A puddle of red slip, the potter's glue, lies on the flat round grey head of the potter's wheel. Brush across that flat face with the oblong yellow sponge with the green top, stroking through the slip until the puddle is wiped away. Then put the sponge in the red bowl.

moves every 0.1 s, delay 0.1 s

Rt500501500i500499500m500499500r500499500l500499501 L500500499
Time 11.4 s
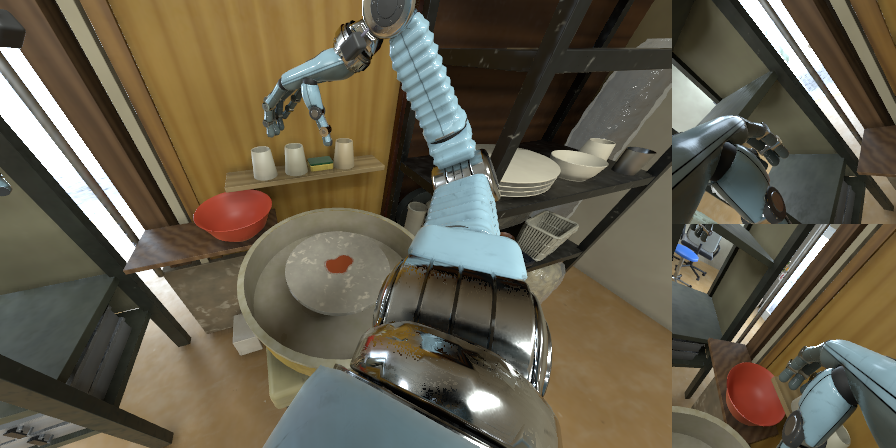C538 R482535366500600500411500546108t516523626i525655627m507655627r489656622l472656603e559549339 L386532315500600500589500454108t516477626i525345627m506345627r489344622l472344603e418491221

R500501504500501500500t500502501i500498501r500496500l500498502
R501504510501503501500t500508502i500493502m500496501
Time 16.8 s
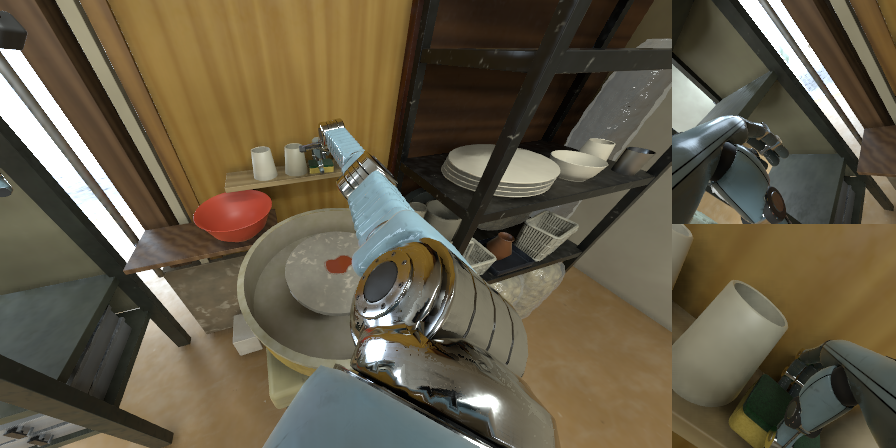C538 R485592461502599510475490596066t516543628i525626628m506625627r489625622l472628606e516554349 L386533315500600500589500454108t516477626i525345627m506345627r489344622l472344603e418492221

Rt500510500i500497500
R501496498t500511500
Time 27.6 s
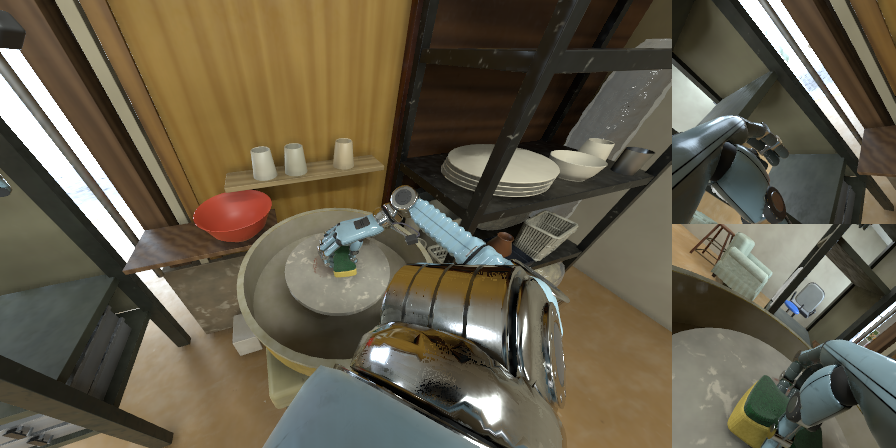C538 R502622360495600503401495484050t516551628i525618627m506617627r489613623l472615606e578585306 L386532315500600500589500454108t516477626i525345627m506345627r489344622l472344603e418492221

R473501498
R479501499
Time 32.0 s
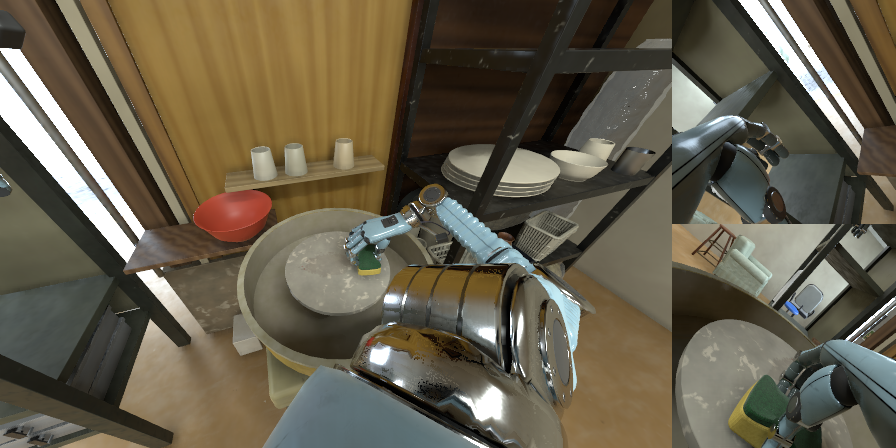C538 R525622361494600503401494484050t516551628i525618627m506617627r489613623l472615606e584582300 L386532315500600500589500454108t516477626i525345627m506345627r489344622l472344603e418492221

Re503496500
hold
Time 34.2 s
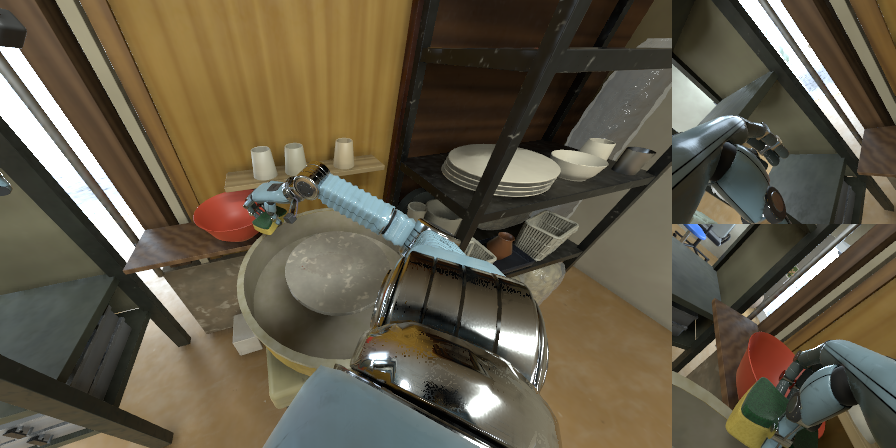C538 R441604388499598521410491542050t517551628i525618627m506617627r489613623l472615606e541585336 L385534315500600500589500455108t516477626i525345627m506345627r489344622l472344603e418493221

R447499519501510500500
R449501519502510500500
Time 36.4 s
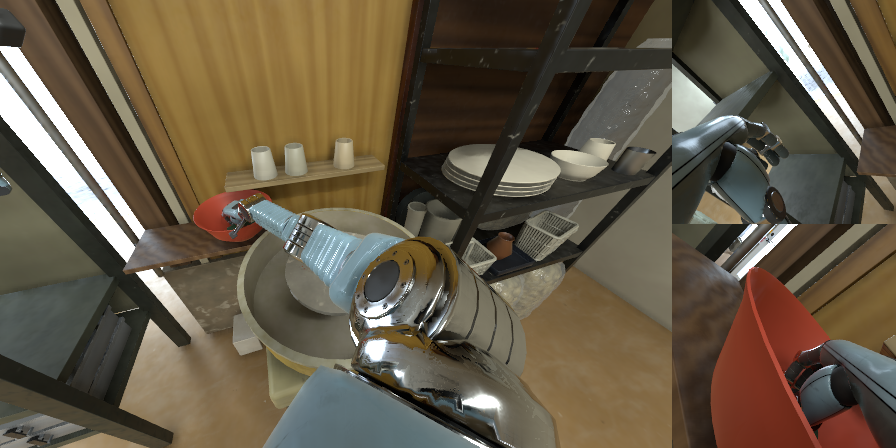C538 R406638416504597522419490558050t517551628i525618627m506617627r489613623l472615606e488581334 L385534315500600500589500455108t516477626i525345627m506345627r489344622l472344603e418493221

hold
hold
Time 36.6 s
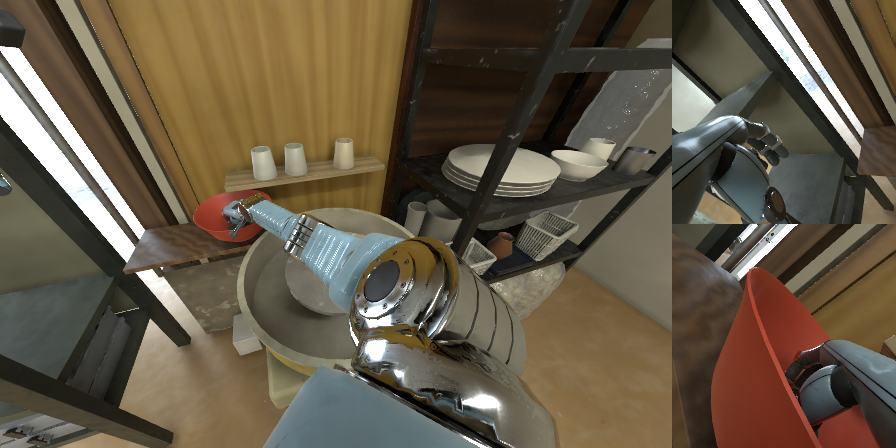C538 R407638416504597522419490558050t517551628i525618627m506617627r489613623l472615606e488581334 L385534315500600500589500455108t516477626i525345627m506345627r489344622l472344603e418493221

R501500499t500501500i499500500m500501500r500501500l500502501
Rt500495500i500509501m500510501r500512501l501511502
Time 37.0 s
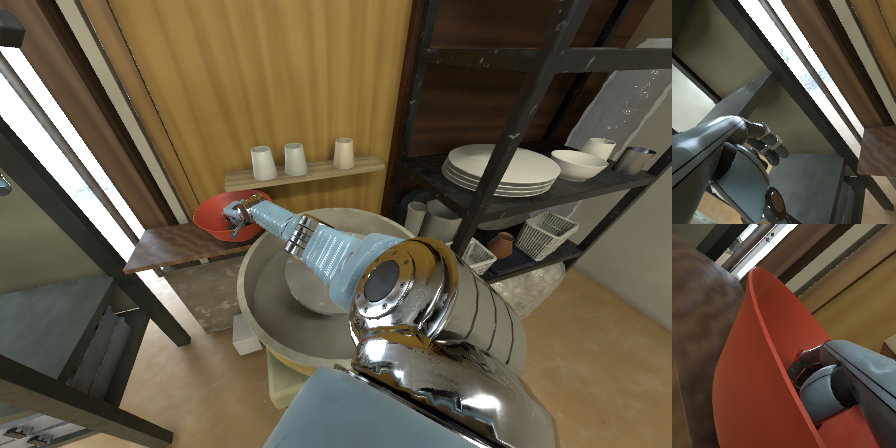C538 R407638416504598522419491558067t517545628i525629628m506628628r489625624l473627609e488582334 L385534315500600500589500455108t516477626i525345627m506345627r489344622l472344603e418493221

Rt500490499i500514499m500513499r500518498
Rt500495499i500505499l500506499
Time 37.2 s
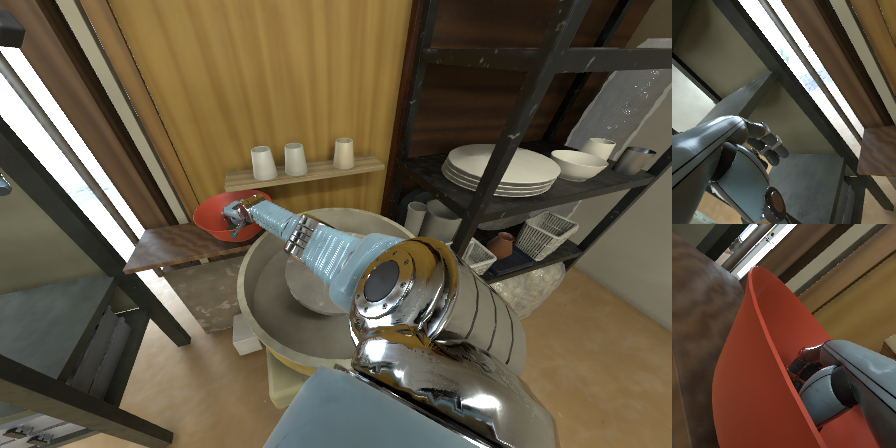C538 R407638416504597522419491558086t517538627i525640627m506640627r489636623l473640607e488581334 L385534315500600500589500455108t516477626i525345627m506345627r489344622l472344603e418493221

Ri500501500r500506499l500505499
hold
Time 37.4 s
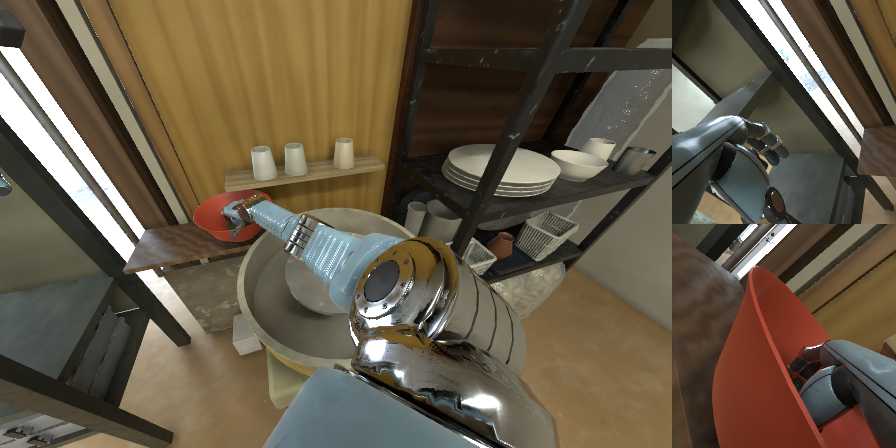C538 R407638416504597522419491558088t517537627i525641627m506641627r489642622l473643607e488581334 L385534315500600500589500455108t516477626i525345627m506345627r489344622l472344603e418493221

R500496497l500502499
R501490493t500499500
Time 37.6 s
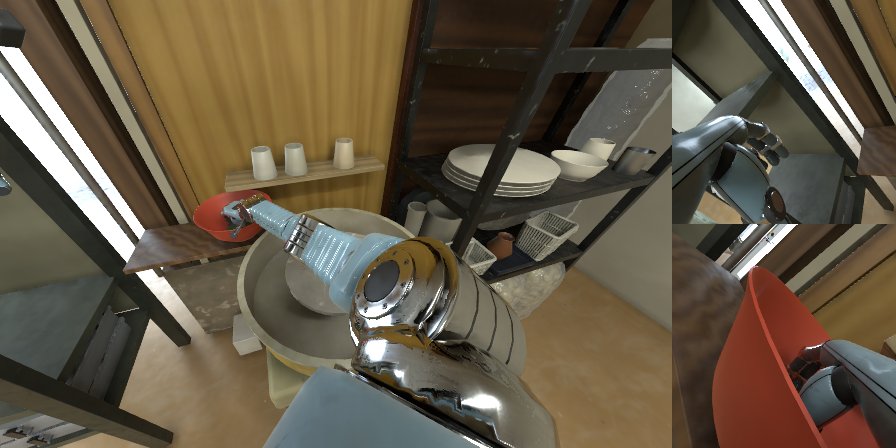C538 R406638415504598522419491558088t517537627i525642627m506641627r489642622l473644606e489582334 L385534315500600500589500455108t516477626i525345627m506345627r489344622l472344603e418493221

R502482487
R503474481
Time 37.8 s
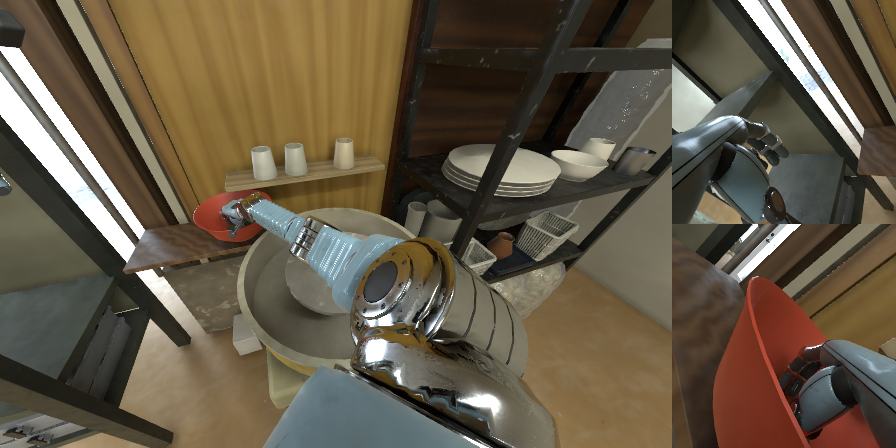C538 R407634413504597522419490558088t517536627i525641627m506641627r489642622l473644606e493585334 L385534315500600500589500455108t516477626i525345627m506345627r489344622l472344603e418493221

R504469477
R504468476
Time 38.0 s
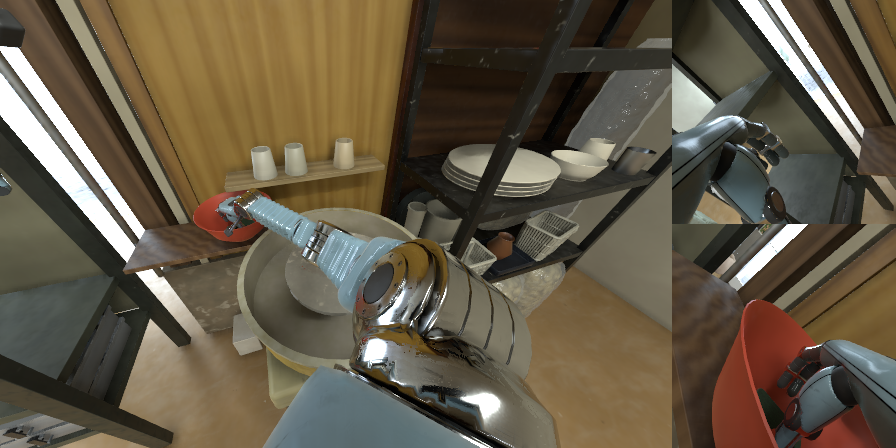C539 R408628408504597522419490558089t516536627i525641627m506641627r489642622l473644606e499587335 L385534315500600500589500455108t516477626i525345627m506345627r489344622l472344603e418493221

R506464479
R510459483
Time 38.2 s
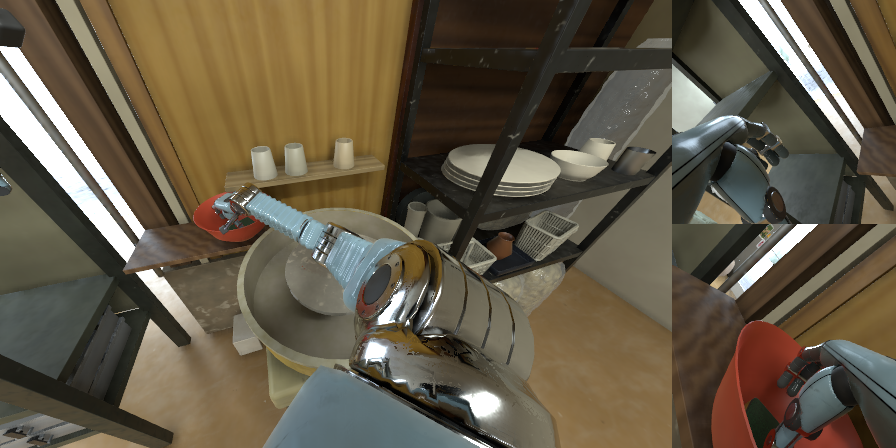C538 R409620403504597522420490558089t516536627i525641627m506641627r489642622l473644606e503588335 L385534315500600500589500455108t516477626i525345627m506345627r489344622l472344603e418494221

R513455485
R514454483
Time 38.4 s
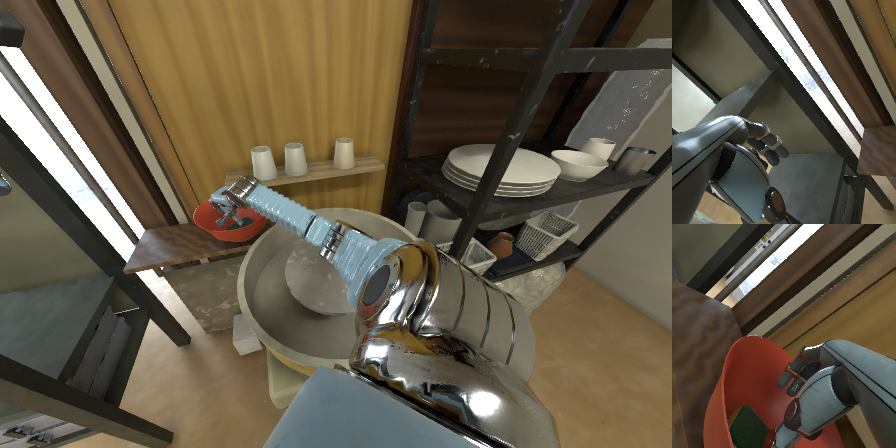C538 R412610400504597523420490559089t516536627i525641627m506641627r489642622l473644606e507586337 L385534315500600500589500455108t516477626i525345627m506345627r489344622l472344603e418494221

R512460483499501499500
R508469485499502499500
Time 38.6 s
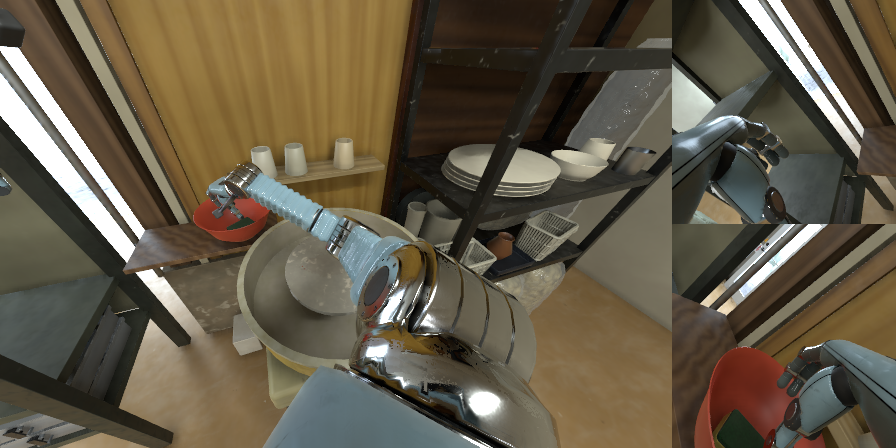C538 R415601397504597522420490559089t516536627i525641627m506641627r489642622l473644606e510585339 L385534315500600500589500455108t516477626i525345627m506345627r489344622l472344603e418493221

R504482489499502499500
R501492495
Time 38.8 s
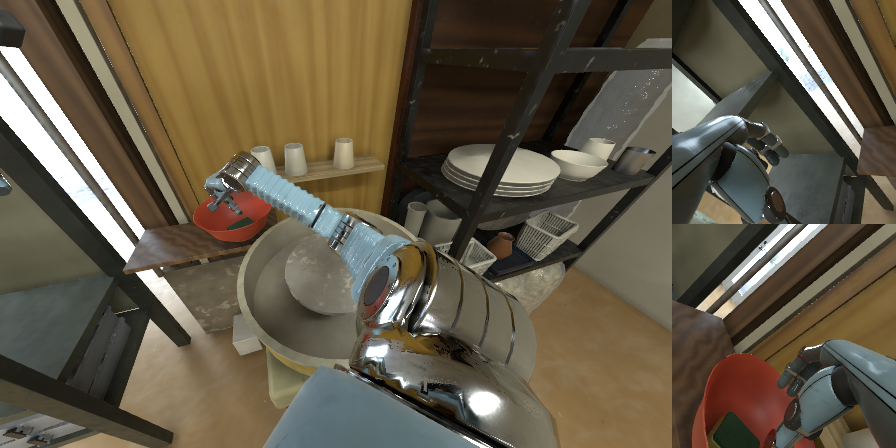C538 R416597394505597522421490560089t516536627i525641627m506641627r489642622l473644606e510584339 L385534315500600500589500455108t516477626i525345627m506345627r489344622l472344603e418494221

hold
hold
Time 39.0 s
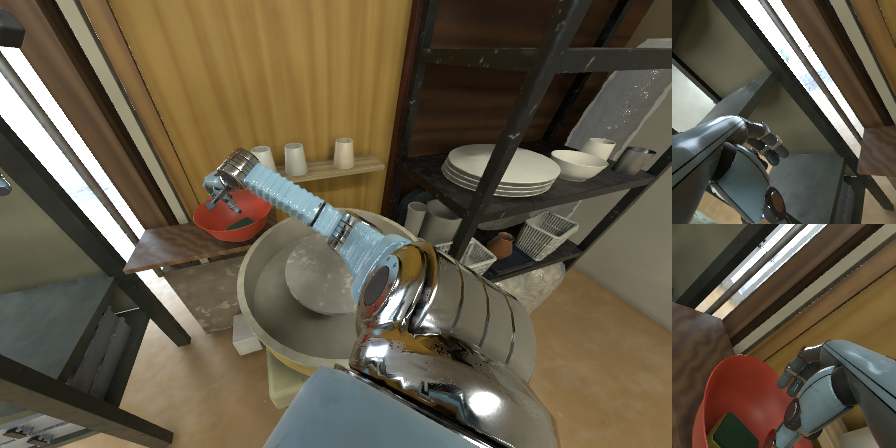C538 R416597394505597522421491561089t516536627i525641627m506641627r489642622l473644606e510583339 L385534315500600500589500455108t516477626i525345627m506345627r489344622l472344603e418493221

hold
hold
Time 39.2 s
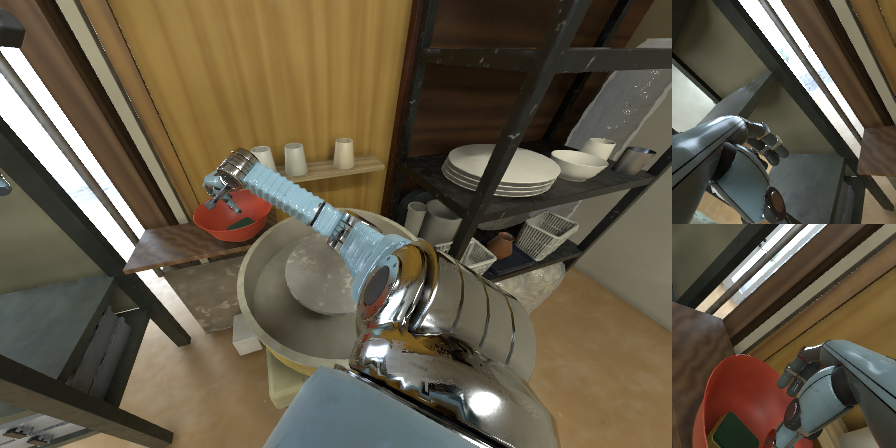C538 R416597394505598521421491561089t516536627i525641627m506641627r489642622l473644606e510583339 L385534315500600500589500455108t516477626i525345627m506345627r489344622l472344603e418493221

hold
hold
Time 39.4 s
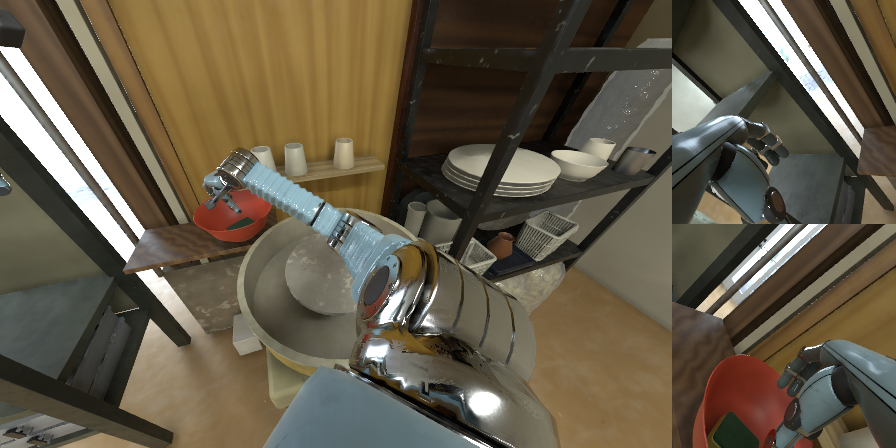C538 R416597394505598521421491561089t516536627i525641627m506641627r489642622l473644606e510583339 L385534315500600500589500455108t516477626i525345627m506345627r489344622l472344603e418493221

hold
hold
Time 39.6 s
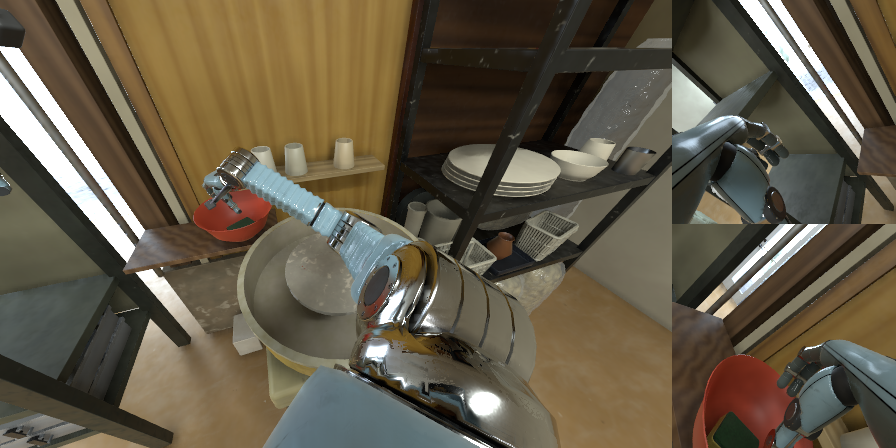C538 R416597394505598521421491561089t516536627i525641627m506641627r489642622l473644606e510583339 L385534315500600500589500455108t516477626i525345627m506345627r489344622l472344603e418493221

hold
hold
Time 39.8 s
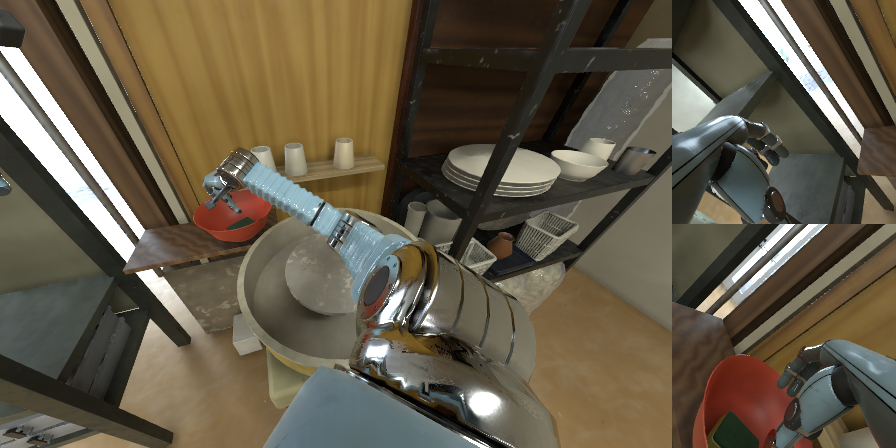C538 R416597394505598521421491561089t516536627i525641627m506641627r489642622l473644606e510583339 L385534315500600500589500455108t516477626i525345627m506345627r489344622l472344603e418493221

hold
hold
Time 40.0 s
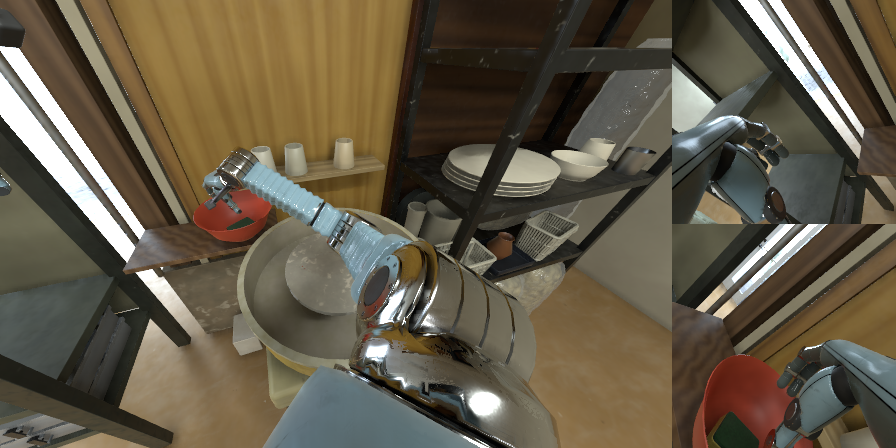C538 R416597394505598521421491561089t516536627i525641627m506641627r489642622l473644606e510583339 L385534315500600500589500455108t516477626i525345627m506345627r489344622l472344603e418493221

hold
hold
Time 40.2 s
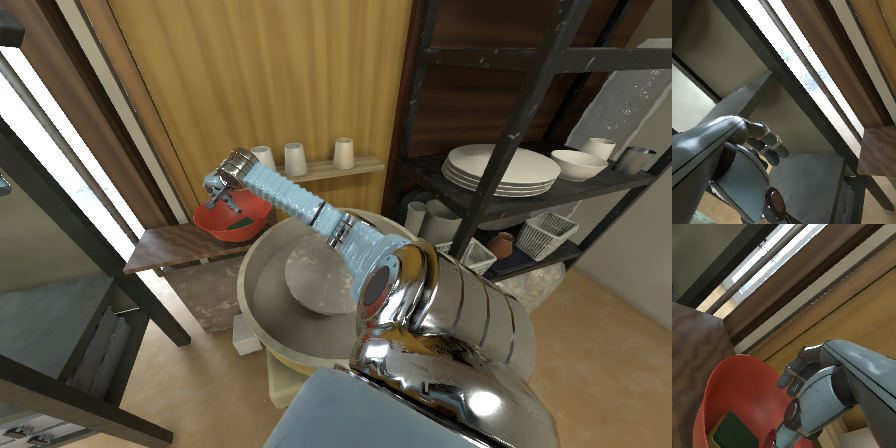C538 R416597394505598521421491561089t516536627i525641627m506641627r489642622l473644606e510583339 L385534315500600500589500455108t516477626i525345627m506345627r489344622l472344603e418493221

hold
hold
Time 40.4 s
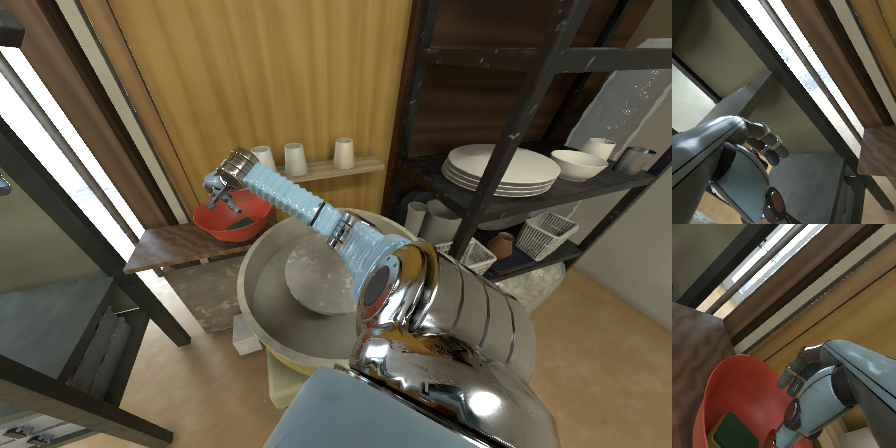C538 R416597394505598521421491561089t516536627i525641627m506641627r489642622l473644606e510583339 L385534315500600500589500455108t516477626i525345627m506345627r489344622l472344603e418493221

done
